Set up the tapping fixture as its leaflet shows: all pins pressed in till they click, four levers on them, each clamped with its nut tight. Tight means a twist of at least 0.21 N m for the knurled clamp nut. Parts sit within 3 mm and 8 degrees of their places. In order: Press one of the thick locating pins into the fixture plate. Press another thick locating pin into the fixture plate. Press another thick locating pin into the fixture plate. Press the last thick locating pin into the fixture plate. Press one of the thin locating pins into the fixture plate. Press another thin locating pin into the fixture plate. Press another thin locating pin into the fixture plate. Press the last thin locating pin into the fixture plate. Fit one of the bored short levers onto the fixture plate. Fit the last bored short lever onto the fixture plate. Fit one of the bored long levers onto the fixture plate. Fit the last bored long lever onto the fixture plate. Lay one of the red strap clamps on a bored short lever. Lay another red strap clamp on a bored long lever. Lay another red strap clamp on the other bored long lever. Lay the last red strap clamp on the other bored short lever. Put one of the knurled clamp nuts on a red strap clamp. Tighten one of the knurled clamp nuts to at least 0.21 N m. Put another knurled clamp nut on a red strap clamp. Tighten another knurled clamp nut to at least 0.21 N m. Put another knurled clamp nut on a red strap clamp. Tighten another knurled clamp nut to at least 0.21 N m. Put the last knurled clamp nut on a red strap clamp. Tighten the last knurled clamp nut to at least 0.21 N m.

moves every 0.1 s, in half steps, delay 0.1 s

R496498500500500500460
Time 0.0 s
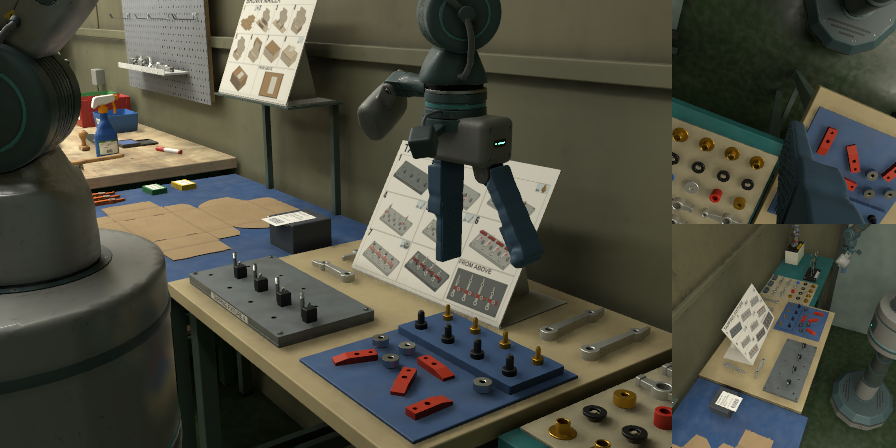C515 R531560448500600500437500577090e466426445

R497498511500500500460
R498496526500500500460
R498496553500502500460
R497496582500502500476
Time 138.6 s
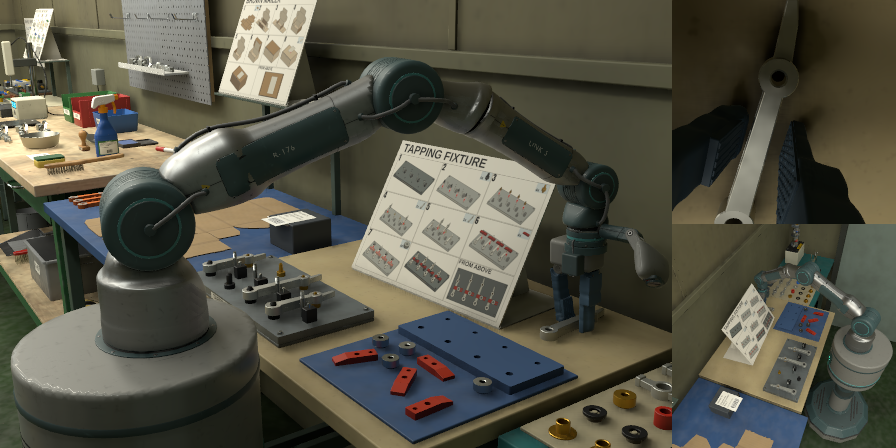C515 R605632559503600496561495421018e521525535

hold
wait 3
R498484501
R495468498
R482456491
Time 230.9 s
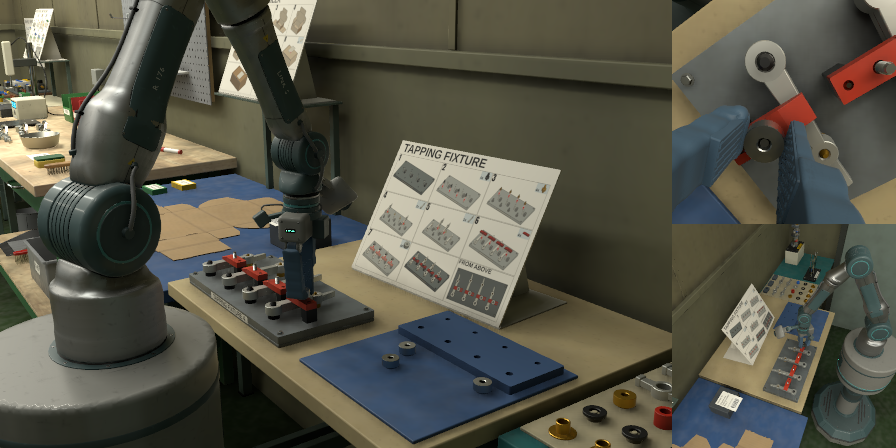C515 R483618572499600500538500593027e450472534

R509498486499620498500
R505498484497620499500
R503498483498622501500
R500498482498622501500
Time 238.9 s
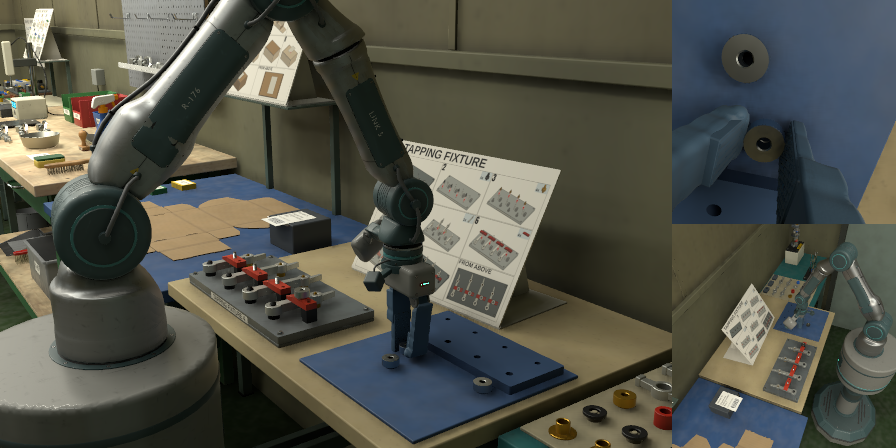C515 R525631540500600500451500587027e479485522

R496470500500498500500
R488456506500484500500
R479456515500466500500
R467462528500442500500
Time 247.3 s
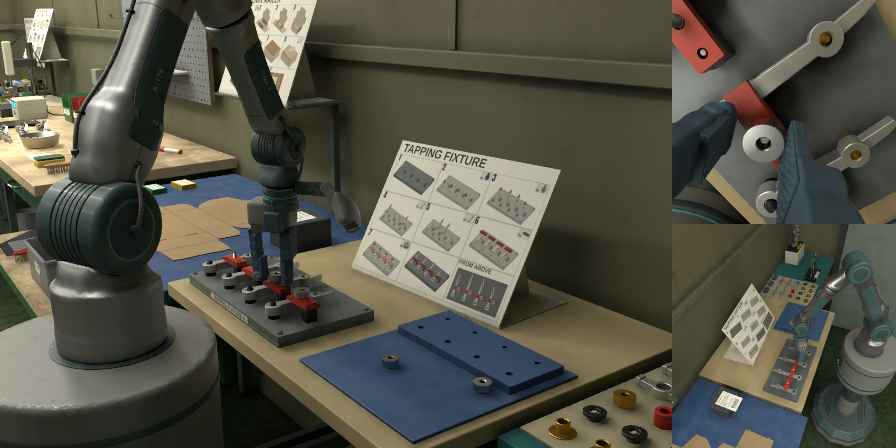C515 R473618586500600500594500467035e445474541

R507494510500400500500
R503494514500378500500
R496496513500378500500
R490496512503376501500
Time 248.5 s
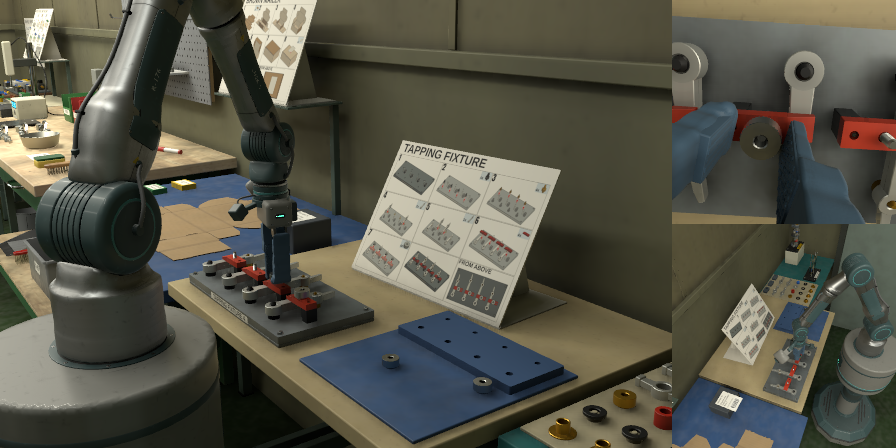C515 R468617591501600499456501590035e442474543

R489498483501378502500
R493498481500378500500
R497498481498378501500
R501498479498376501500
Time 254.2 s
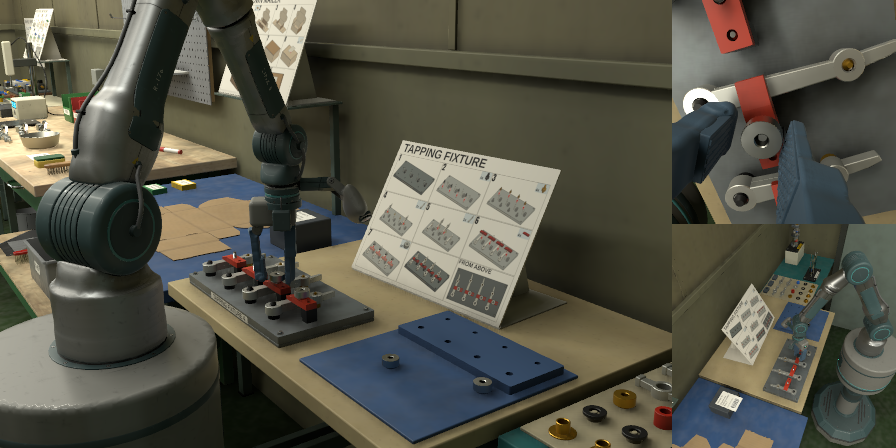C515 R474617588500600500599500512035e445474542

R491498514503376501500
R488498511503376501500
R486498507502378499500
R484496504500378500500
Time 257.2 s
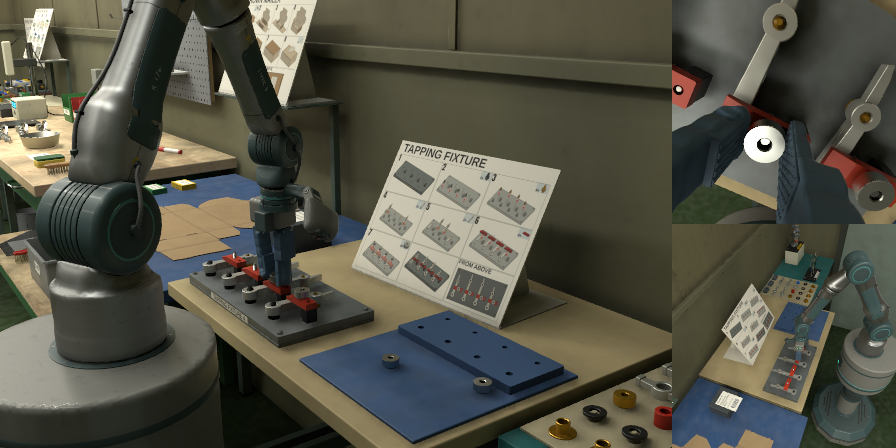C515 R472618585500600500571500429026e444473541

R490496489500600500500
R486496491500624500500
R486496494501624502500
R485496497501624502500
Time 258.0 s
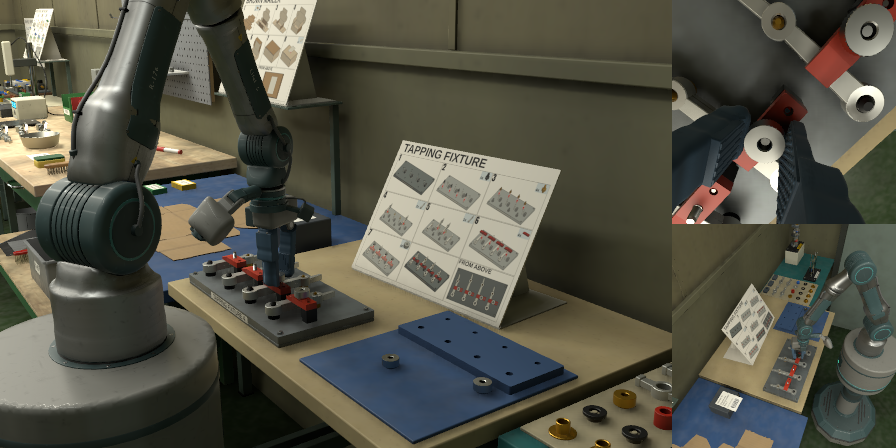C515 R468618585501600499437500422026e442473540

R494496510503624501500
R498496510502624499500
R501496511502624499500
R505496509502624499500
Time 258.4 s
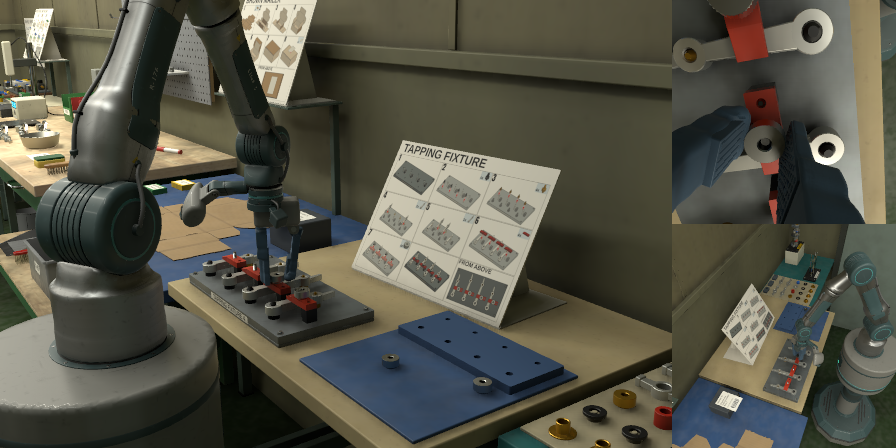C515 R467618588500600499400500500026e441473542

R507496510502624499500
R510498506502624499500
R512498505501624497500
R514498502501624497500
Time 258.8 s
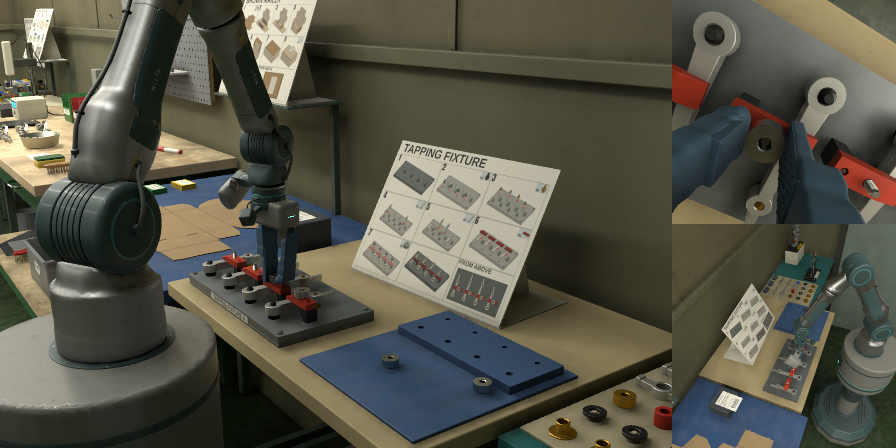C515 R468618590499600499438500578026e442474543

R515498499499624498500
R515498494499622498500
R514498493499622498500
R512498489499622498500
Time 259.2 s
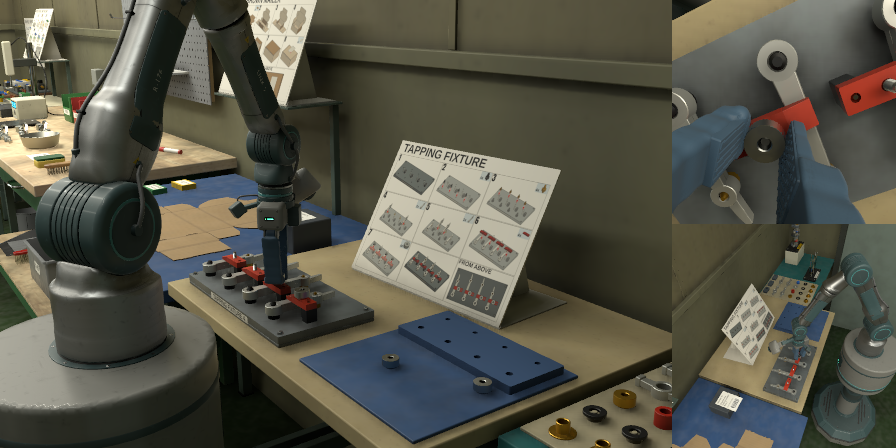C515 R470618591499600500523500597026e444475543

R511498486499624498500
R510498484497622499500
R506498481497622499500
R502498481497622499500
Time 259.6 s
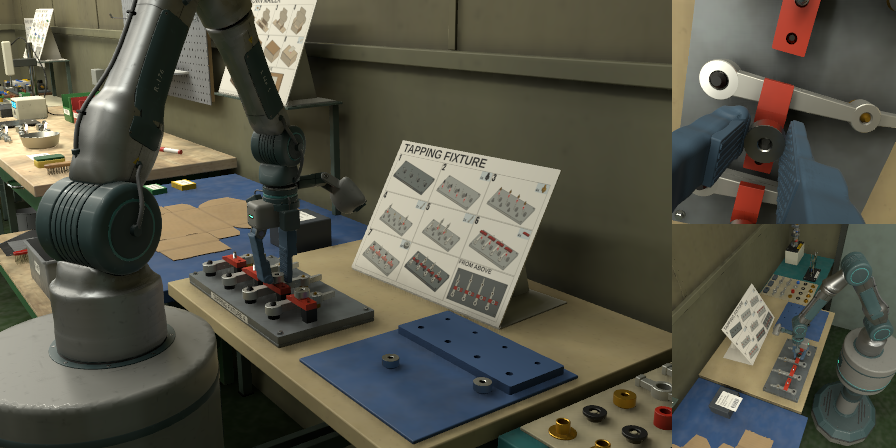C515 R473618589499600501591500542026e445475542

R500498482497614499510
R500496487497572499509
R500496491498528501500
R498498496
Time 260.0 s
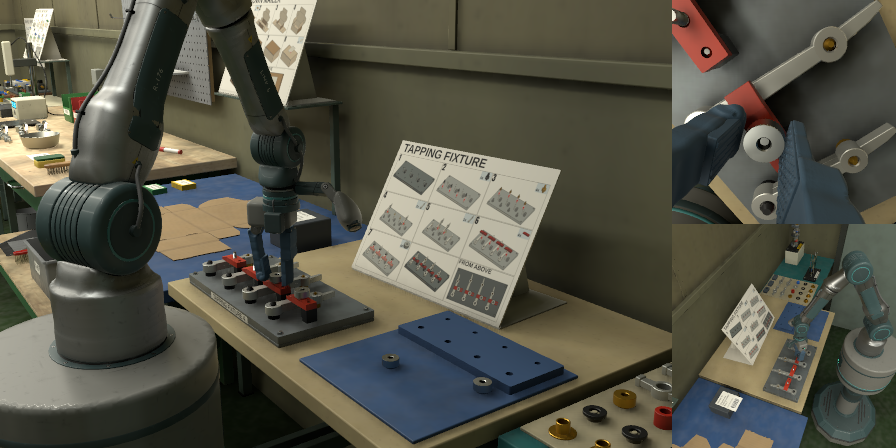C515 R473618587500600501595500469034e445474541

hold
hold
hold
R504494503500450500500
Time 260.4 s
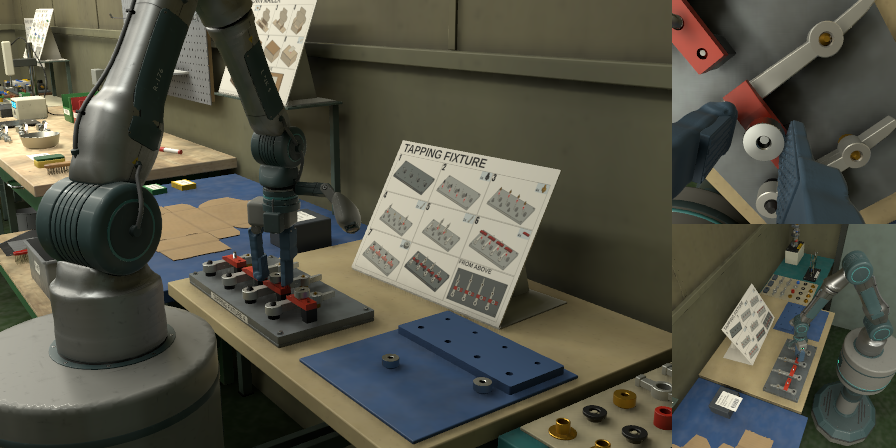C515 R473618586499600500594501467035e445474541

R507492510500400500500
R503494514500376500500
R497496515502376499500
R490498512502378499500
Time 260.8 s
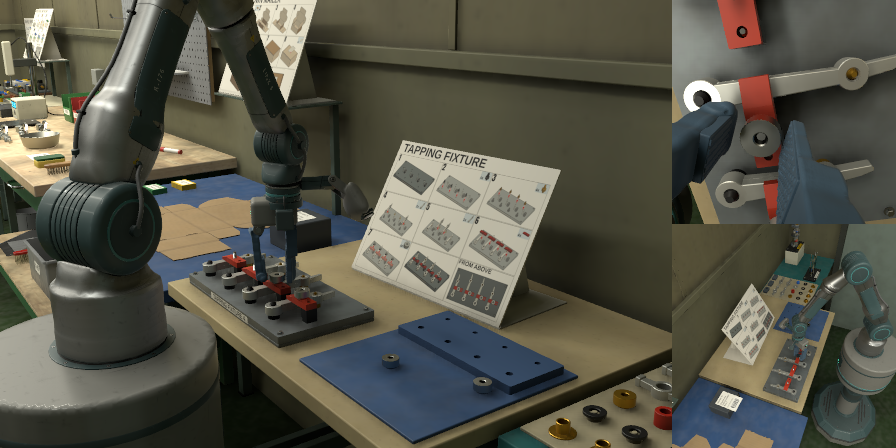C515 R474617588499600499597501523035e445474542

R488498511502378499500
R484498508501378502500
R485496506501378502500
R483496502501378502500
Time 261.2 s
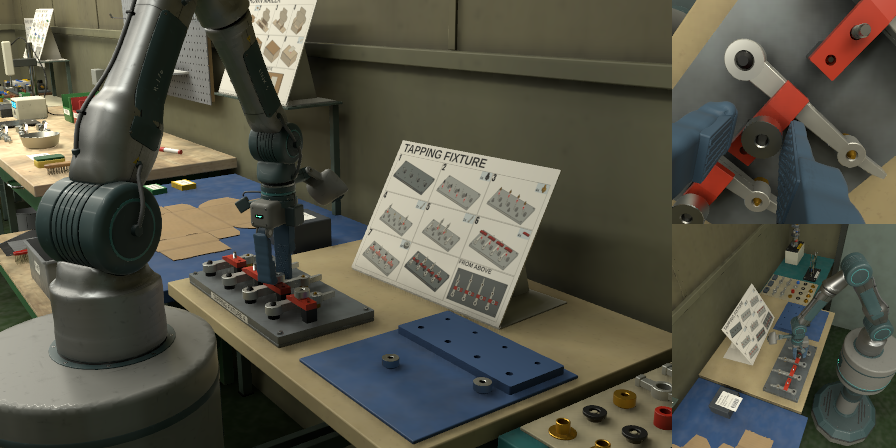C515 R472617591500600499542501591035e444475544

R483498497503378501500
R482498491501378502500
R485498488501378502500
R486498487501376502500
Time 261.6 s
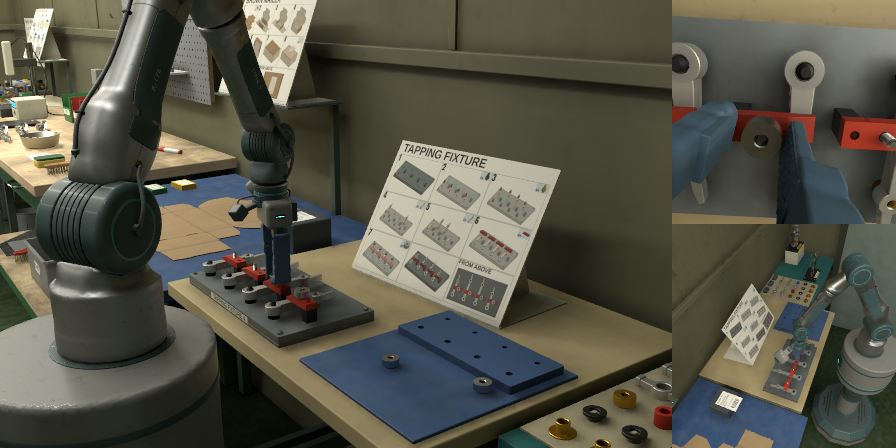C515 R468617591500600499446501584035e442474543

R489498483500376500500
R493498481500378500500
R497496481500378500500
R501496479498378501500
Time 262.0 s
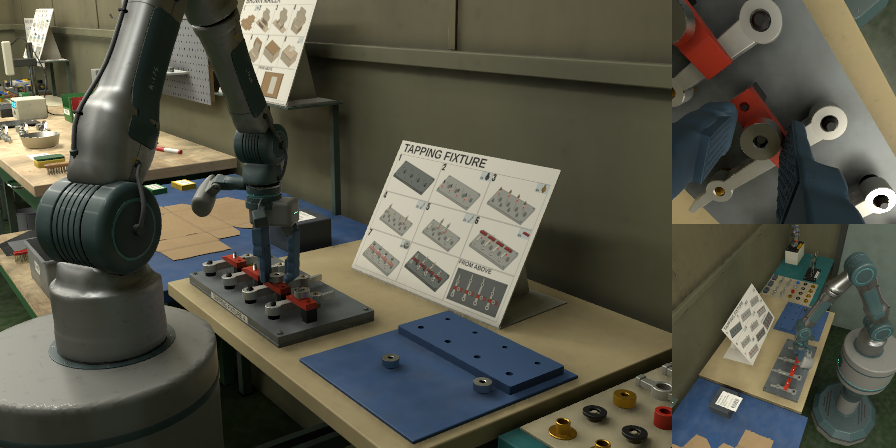C515 R466617588501600500402501521035e441473542

R503498480498378501500
R507498483498378501500
R512498485500378500500
R513498486500378500500
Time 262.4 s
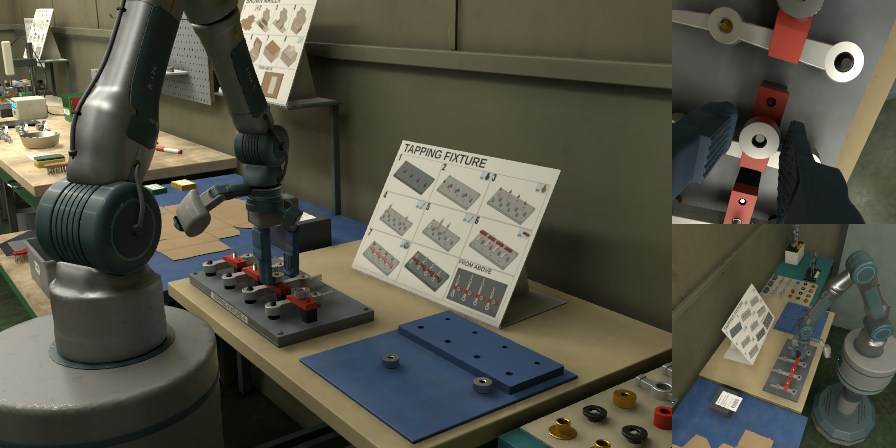C515 R467617585500600500422500437035e441472540

R515498490500378500500
R515498494500376500500
R517498498499376498500
R513500504499378498500
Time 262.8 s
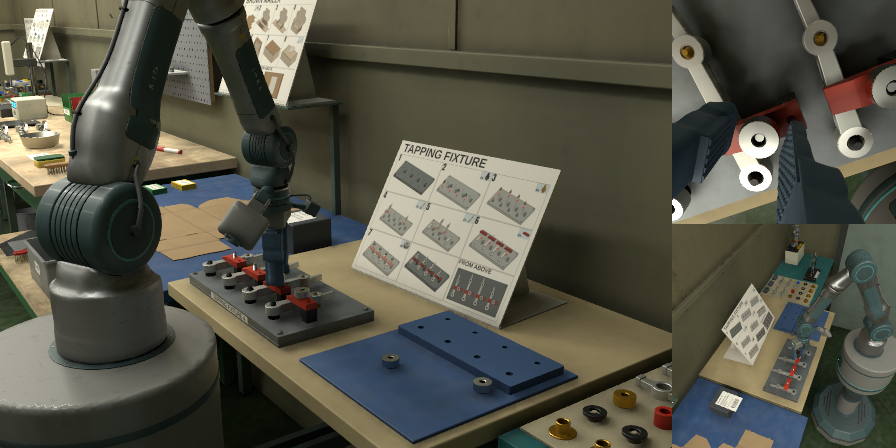C515 R470617583499600501501501400035e443472539

R511500508499386498465
R505500506500428500500
R503498501502472499500
hold
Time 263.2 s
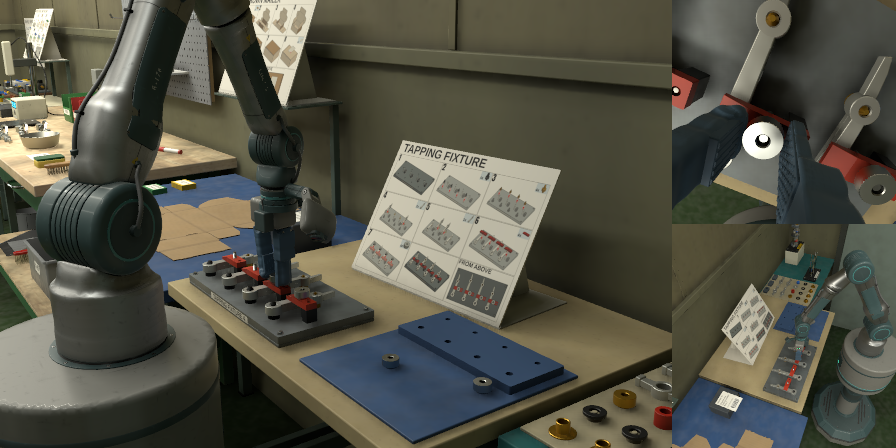C515 R472617585499600500569500428026e444473540

hold
hold
R496496493500552500500
R491496491500602500500
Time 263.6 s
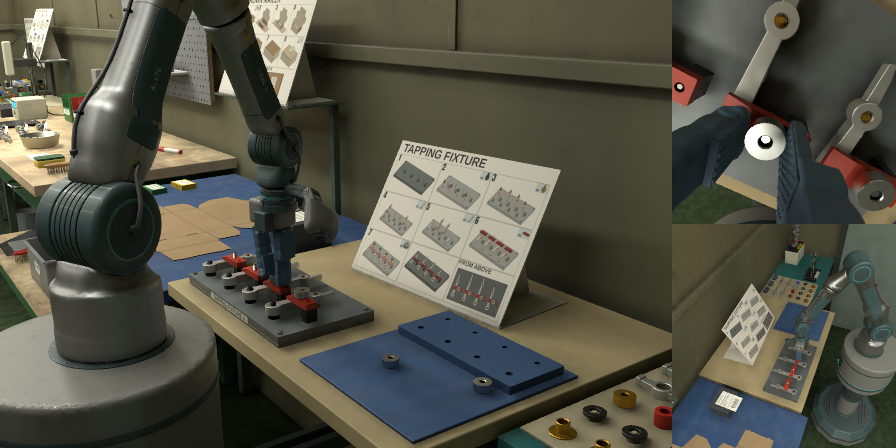C515 R472617585500600500571500430026e444473540

R486496491500624500500
R487498493500624500500
R487498497500626500500
R487498500501626502500
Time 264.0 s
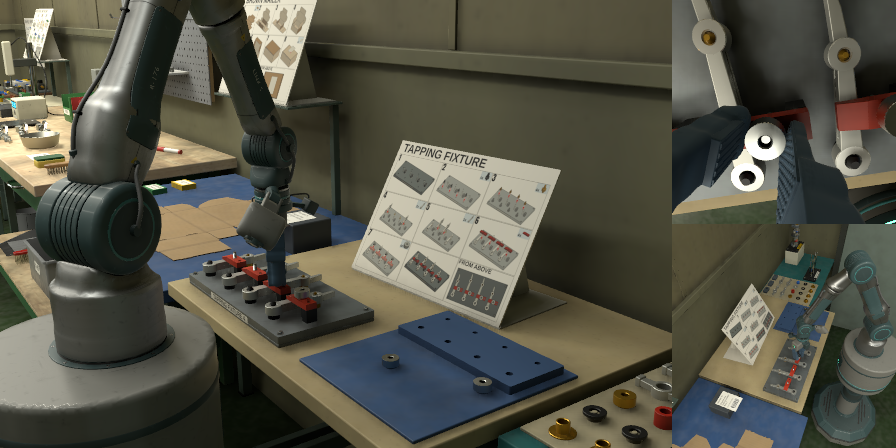C515 R470618584501600500500500400026e443473540

R487498502501626502500
R491498505501624502500
R492498506503624501500
R495498507503626501500
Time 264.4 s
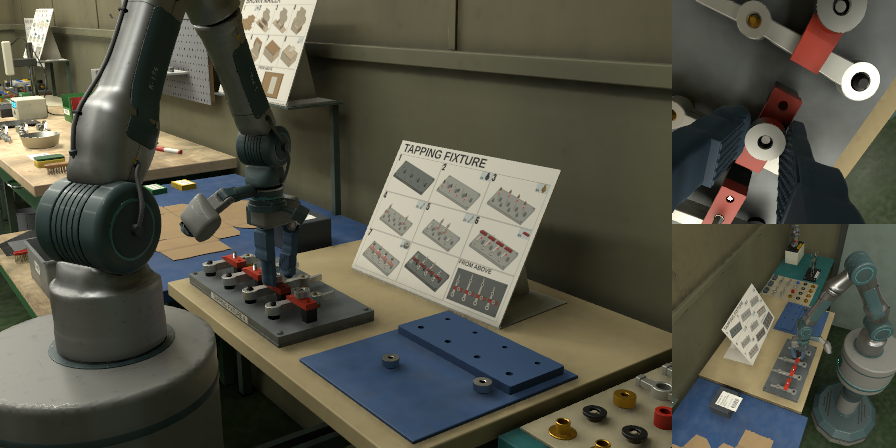C515 R467618586501600499422500438026e442473541

R497498508502626499500
R500498509502626499500
R504498507502626499500
R505498506502626499500
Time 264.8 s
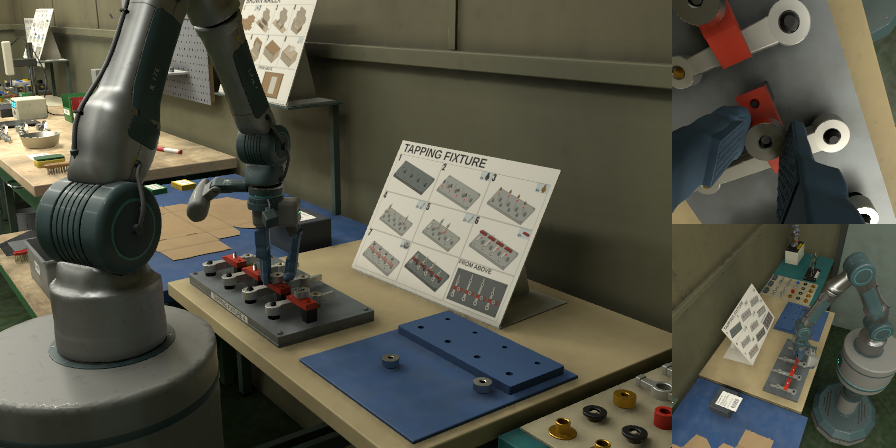C515 R467618589500600499403500522026e442474542

R509498504502626499500
R511498503501626497500
R513498500499624498500
R513498498499624498500
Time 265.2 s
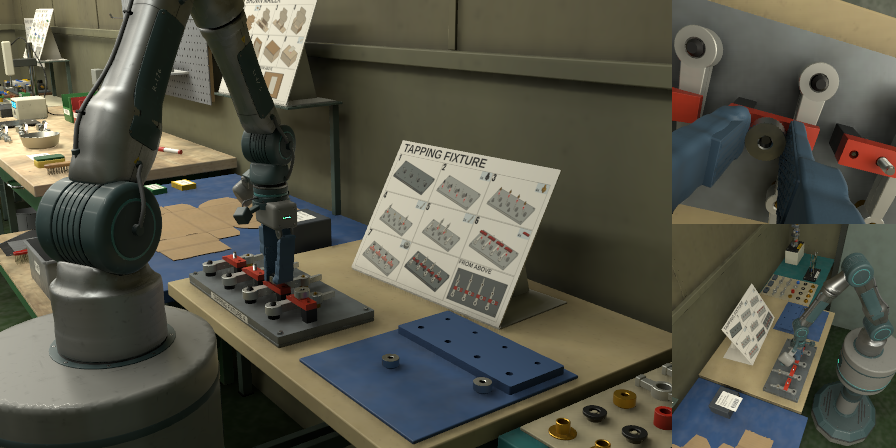C515 R468618591499600500457500590026e443474543

R512498494499626498500
R513498491499626498500
R512498487499624498500
R509498486497622499500
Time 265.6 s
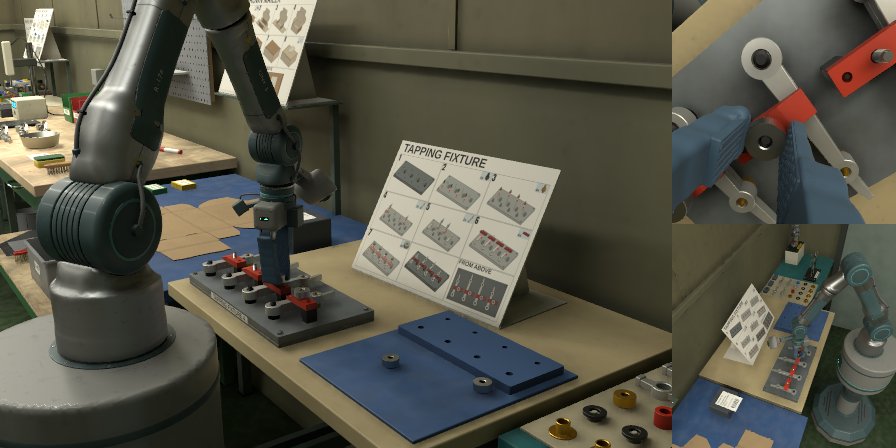C515 R472618590499600501554500584026e445475543

R508498485497622499500
R505498484497622499500
R503498483497622499500
R498498483497614499510
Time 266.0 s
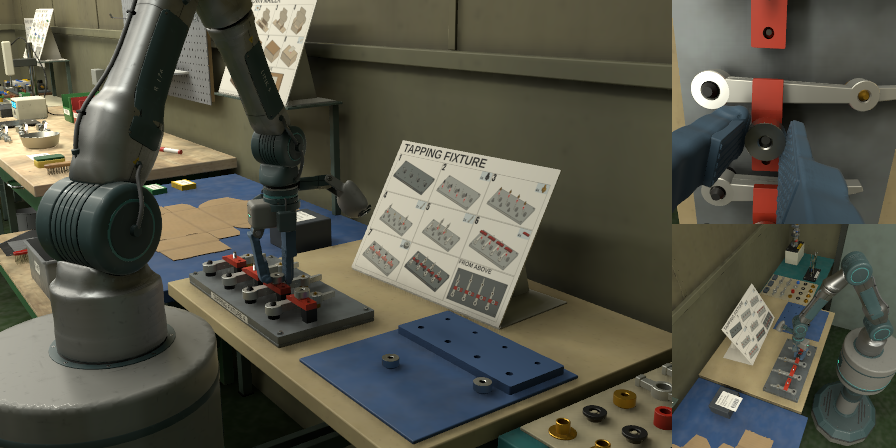C515 R473618588500600501598500521026e445474542

R498498487498572501509
R499498494498528501500
hold
hold
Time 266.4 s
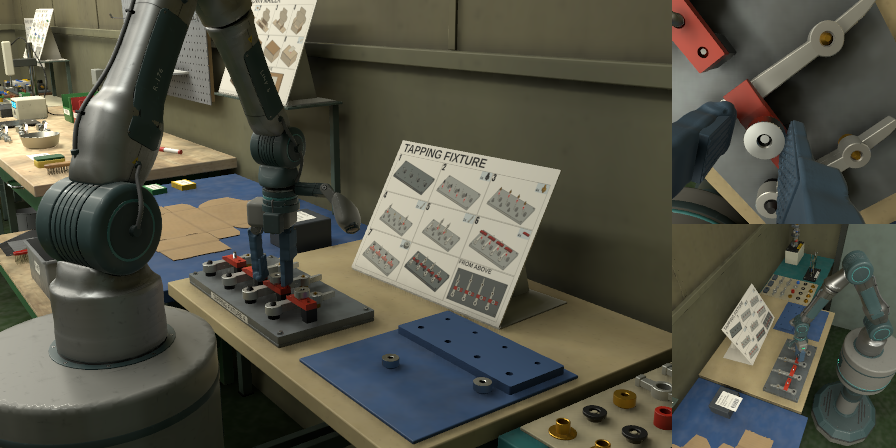C515 R473618586500600501594501466036e445474541

hold
hold
hold
hold
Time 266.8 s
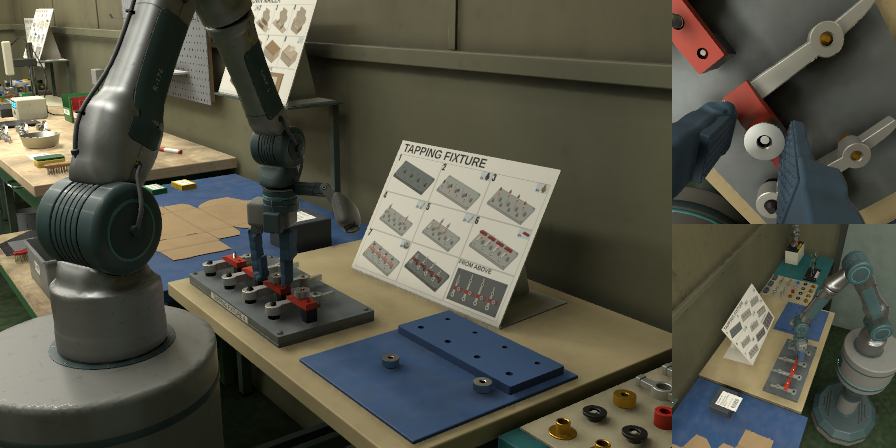C515 R473618586500600500594500467035e445474541

hold
R504494503500452500500
R506492508500402500500
R503494514500380500500
R497496515500380500500
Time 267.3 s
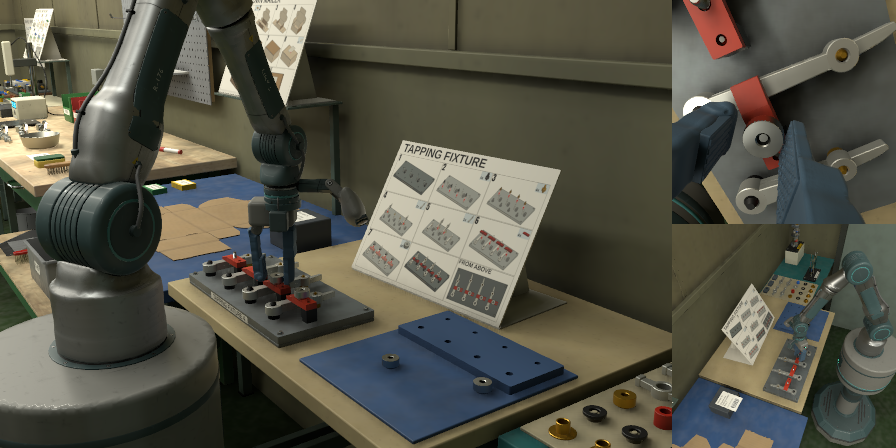C515 R474617587500600500600500500035e445474541

R491496514502380499500
R489496510503380501500
R486498507501382502500
R485498506501382502500
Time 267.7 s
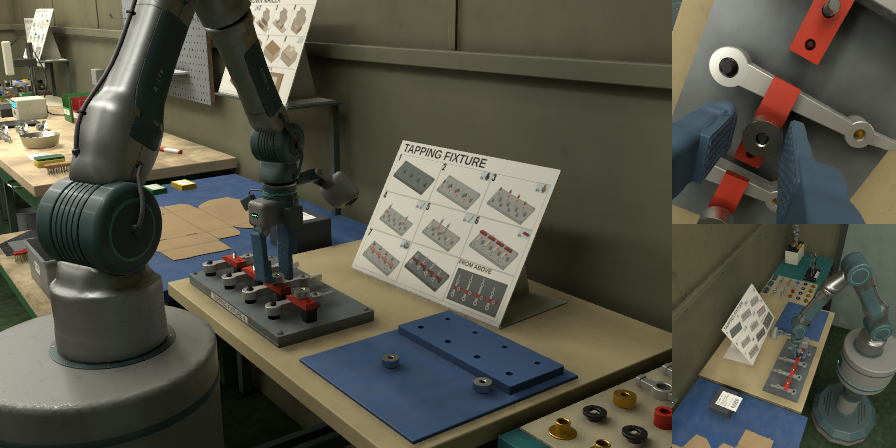C515 R472617591500600500564500577035e444475543

R483498502503380501500
R483496497503380501500
R483498493500382500500
R484498490500382500500
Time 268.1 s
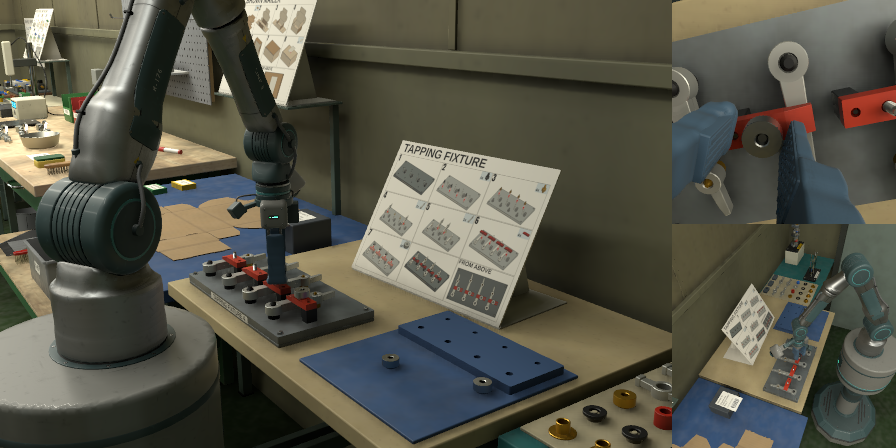C515 R469617592500600500482500598035e443474543

R486498487501380502500
R490498485499380503500
R493498481498382501500
R495498482500382500500
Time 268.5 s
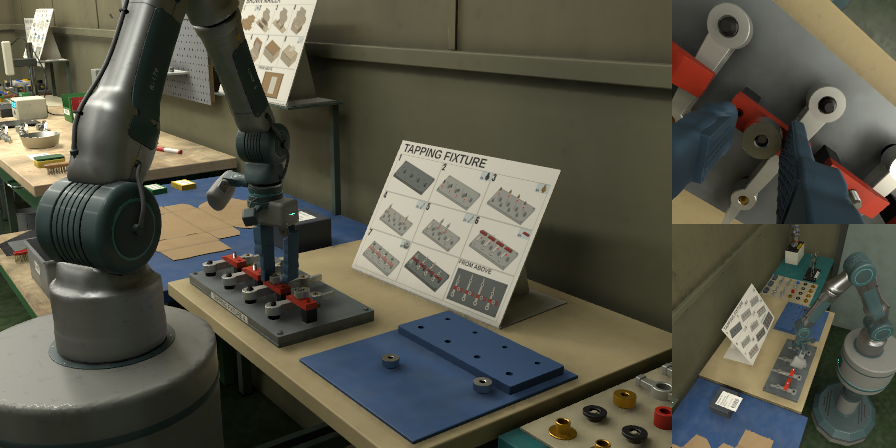C515 R466617589500600500413500549035e441473542

R497496481501380502500
R502498481498380501500
R507498483498382501500
R510498484500382500500
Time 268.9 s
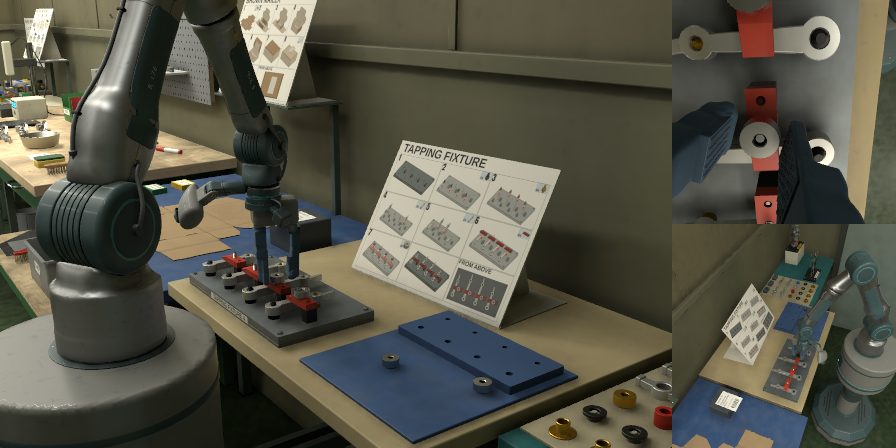C515 R466617586500600500406501465035e441472540

R512498485500380500500
R514498488500380500500
R515500494500380500500
R513502500499388498465
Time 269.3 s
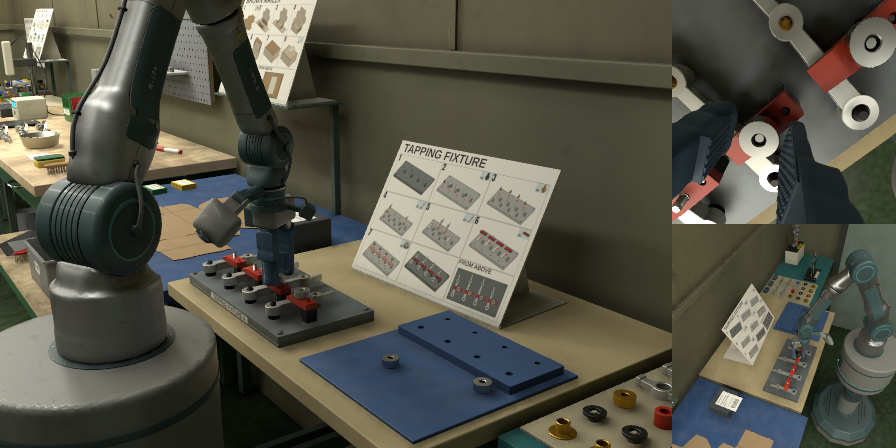C515 R468617584500600501467501406035e442472539

R507502501499430498500
R503498501499474498500
hold
hold
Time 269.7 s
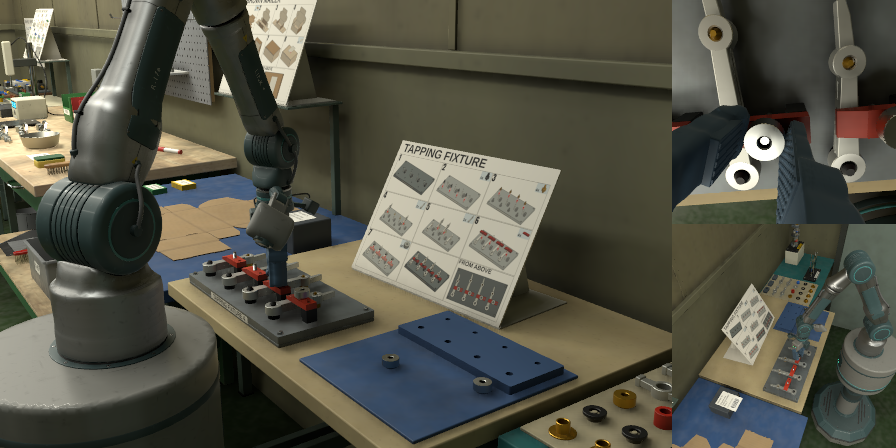C515 R470618584500600500520500402027e443473540

hold
R493498495500550500500
R489498497500598500500
R486498498500620500500
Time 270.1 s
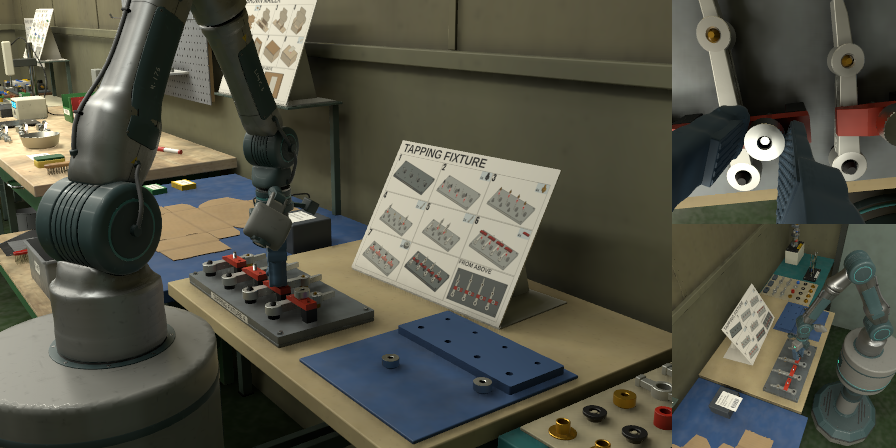C515 R470618584500600500508500400026e443473540

R487496502501622502500
R487496505501620502500
R490496507503620501500
R491496509503620501500
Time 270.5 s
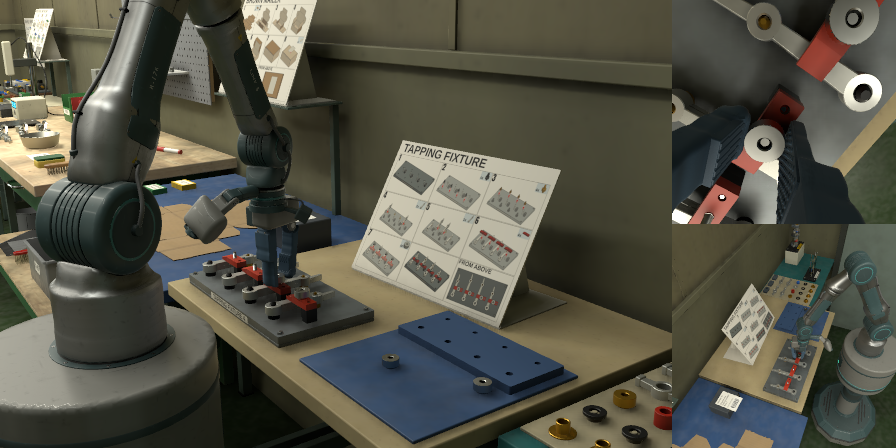C515 R468618585501600499428500430026e442473541

R494496510502620499500
R498496510502620499500
R501496511502618499500
R505496511504618498500
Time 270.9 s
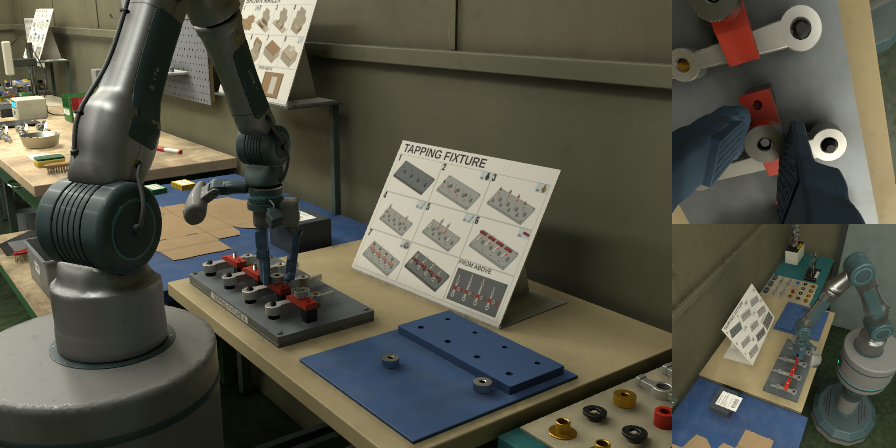C515 R467618588500600499402500521026e442474543

R509496509504620498500
R510496506501620497500
R513496504501620497500
R514496502501620497500
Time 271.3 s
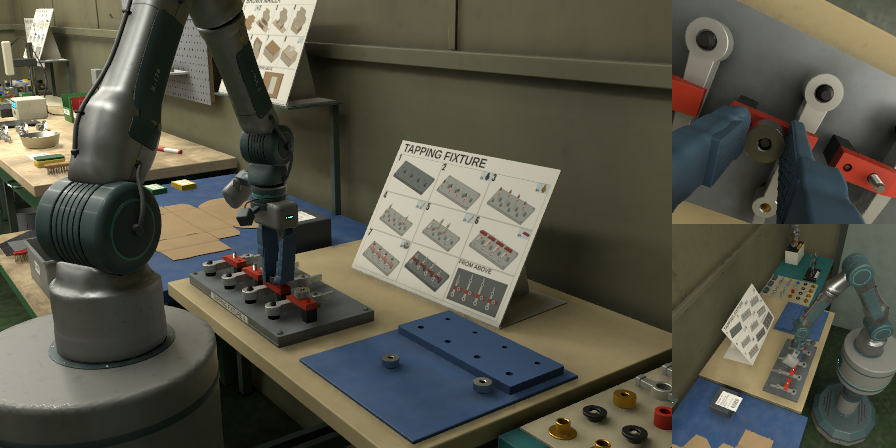C515 R468618590499600499444500583026e442474543

R516496496501622497500
R516498492499622498500
R515498490497620499500
R512498487499620498500
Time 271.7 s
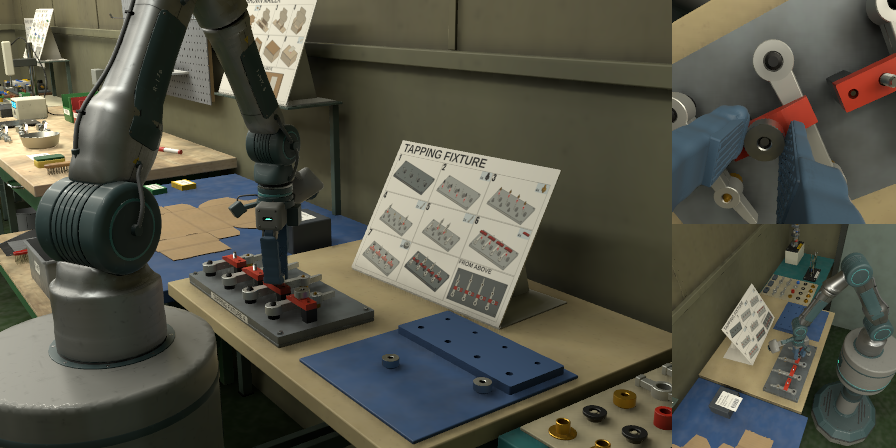C515 R471618591499600500527500596027e444475543

R508498485499620498500
R505498484497620499500
R504498482498620501500
R499498480498620501500
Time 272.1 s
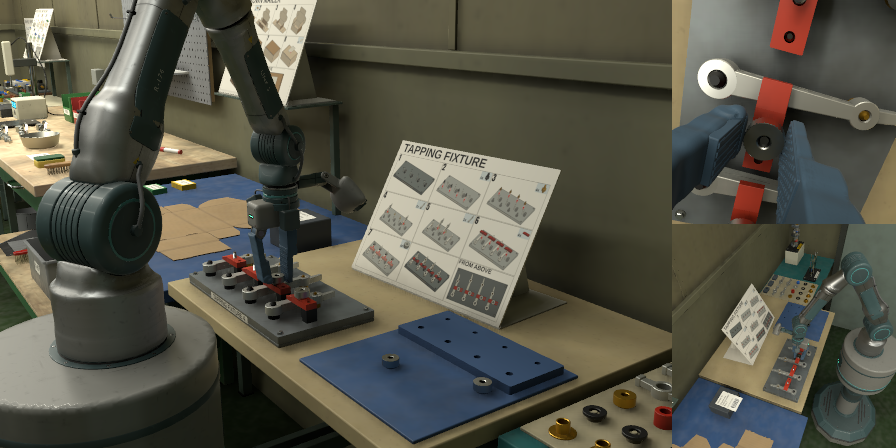C515 R473618589500600501591500541028e445474542

R498496483498612501500
R496496488498574501500
hold
R499498498
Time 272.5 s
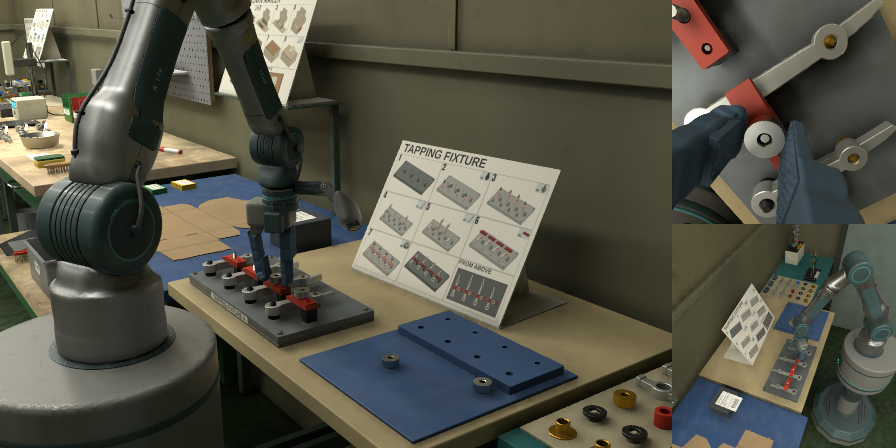C515 R473618586501600501595500469027e444474541

R499498498499500503500
hold
hold
R502498499502500499510
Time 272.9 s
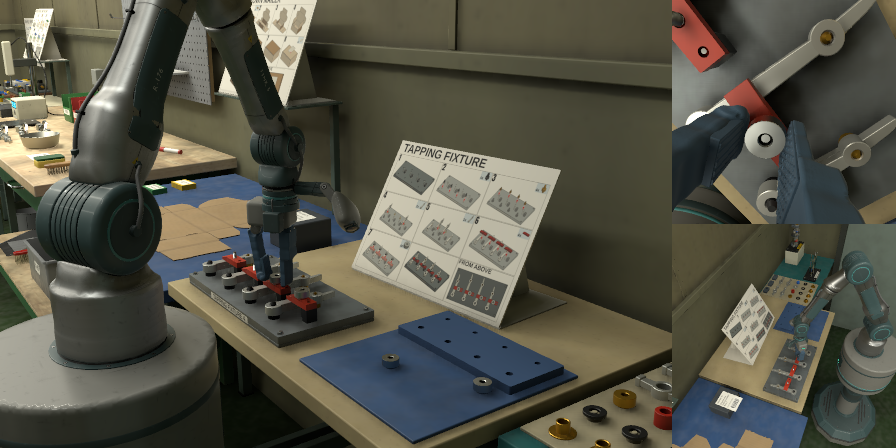C515 R473618586500600500594500467027e445474541

R502498499502500499508
hold
R498498496
hold
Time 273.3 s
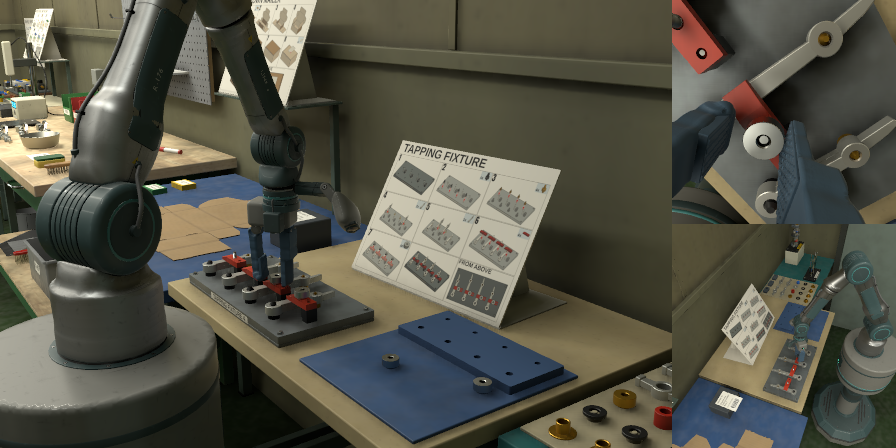C515 R473618586500600500594500467035e445474541

hold
hold
R501482497
R503466496500498500505
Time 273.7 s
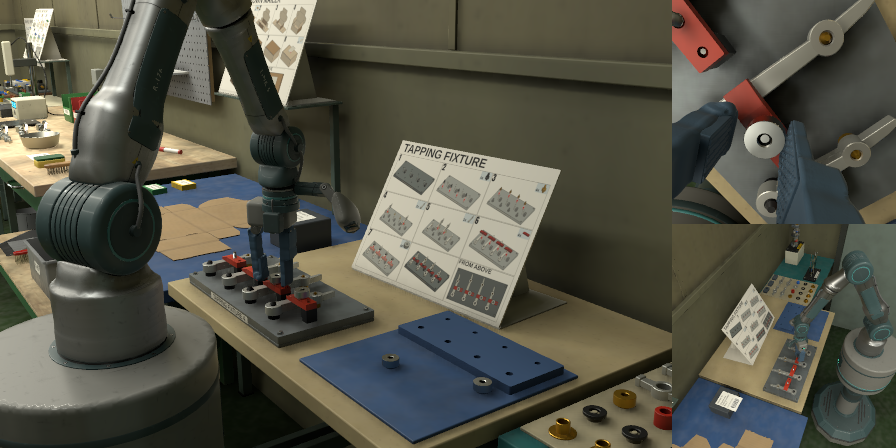C515 R473618586500600500594500467035e445474541

R506456490500488500500
R512460480500476500500
R523476466500454500500
R532492452500432500500
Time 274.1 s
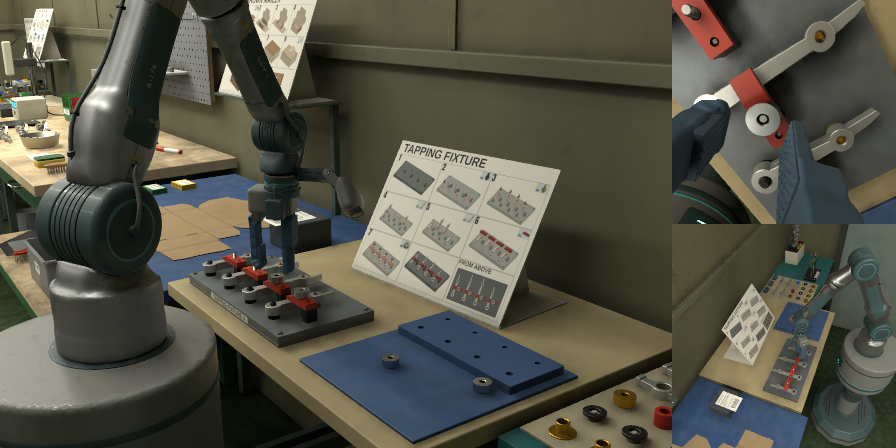C515 R474610584500600500597500475040e442471535

R538502442500416500500
R542502438500410500500
R543504435500408500500
R543502435499408498500
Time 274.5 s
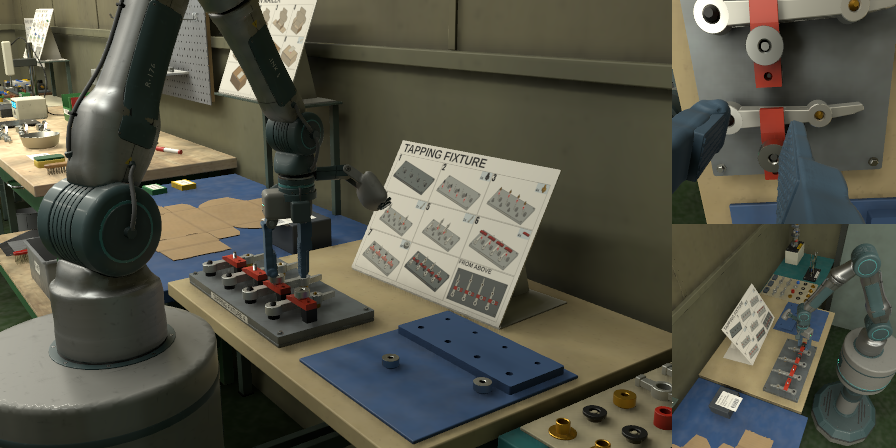C515 R482610574499600500595501531040e445469530

R541502436499408498500
R541504436500408500500
R542506438500408500500
R544508437502408499500
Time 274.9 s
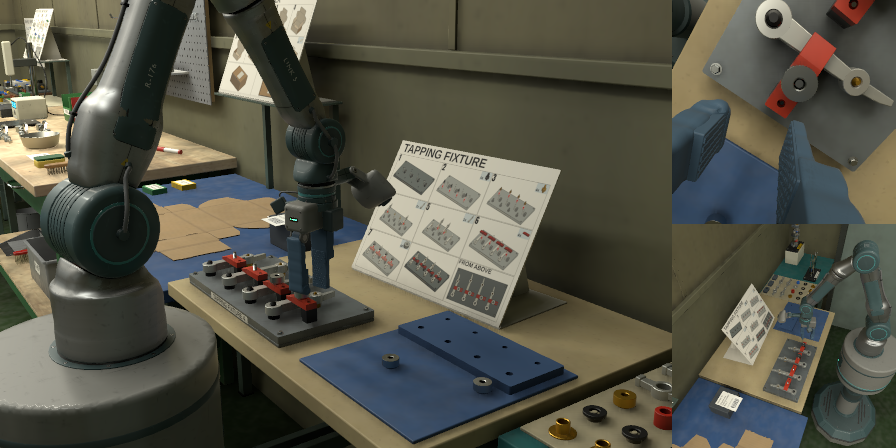C515 R491611560499600500555501583040e449469525

R541512436501408497500
R541516436499408498500
R542518438497406499500
R542518438498406501500
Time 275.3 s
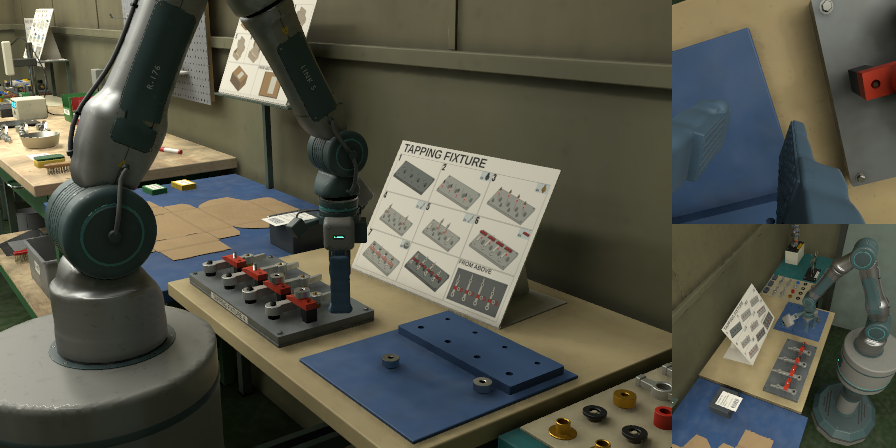C515 R502615546500600500483500599040e457471519

R541518436500408500500
R541518439499412498500
R534516449499424498500
R526514459499438498500
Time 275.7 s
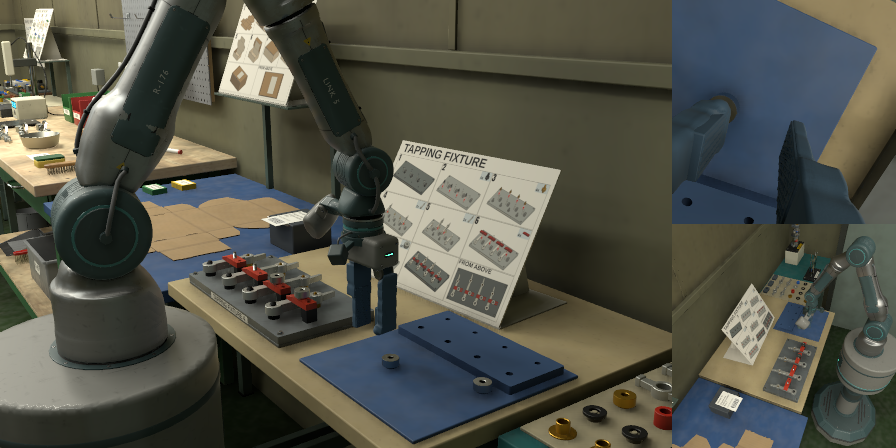C515 R510618534500600500431500573040e463473516

R517516471497458499500
R509520482497476499500
R504514494500490500500
R499502498500496500500
